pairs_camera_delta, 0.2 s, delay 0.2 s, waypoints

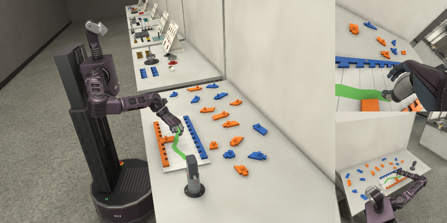R 45 103 1297, 17 85 50, 80 17 -57, 30, tips 13 18 105, 20 61 105, 5 61 105, -8 34 55, -18 33 50. Base. Camera 773, -13 -87 -47

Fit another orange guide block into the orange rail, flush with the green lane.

position x=+139 y=+8 z=-53 rotation rx=-0.1 ry=+9.7 rz=+7.8 grip=+1 thumb thumb_x=+0 thumb_y=-1 thumb_z=+0 index index_x=+0 index_y=+1 index_z=+1 middle middle_x=+0 middle_y=+1 middle_z=+0 ring ring_x=+0 ring_y=+0 ring_z=+0 little little_x=+0 little_y=+0 little_z=+0 | base forward=+0 left=+0 turn_left=+0.0
